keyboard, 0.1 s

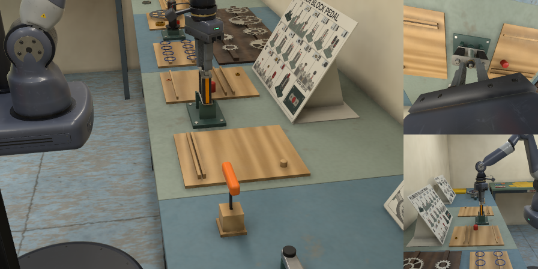R -1 452 1236, 0 100 0, -56 0 83, 25. Base. Camera 1456, -1 47 88, 100 2 0

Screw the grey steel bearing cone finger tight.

> z6
